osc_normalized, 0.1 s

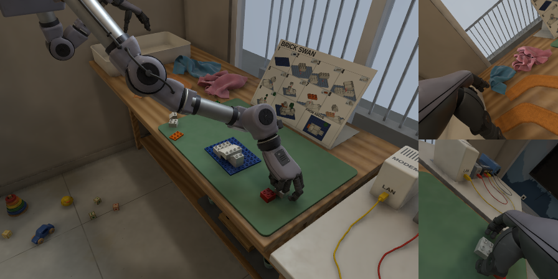R 408 -699 33, -1 0 -100, 9 -100 0, 54, tips 15 12 124, 24 81 125, 5 82 125, -11 40 66, -27 38 59. L 415 279 262, 0 0 -100, -100 0 0, 96, tips 15 12 123, 26 -105 124, 5 -106 125, -16 -106 122, -40 -102 103. Base. Camera -88 -1041 631, 46 66 -60, 82 -57 -1

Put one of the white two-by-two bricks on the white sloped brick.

[-0.002, 0.000, -0.002, 0.000, 0.000, 0.000, -0.13, 0.000, 0.000, 0.000, 0.000, 0.000, 0.000, 0.000, 0.000, 0.000, 0.000, 0.000, 0.000, 0.000, 0.000, 0.000, 0.000, 0.000, 0.000, 0.000, 0.000, 0.000, -1.00, 0.000, 0.000, 0.000, 0.000, 0.000, 0.000, 0.000, 0.000, 0.000, 0.000, 0.000, 0.000, 0.000, 0.000, 0.000, 0.000, 0.000, 0.000]
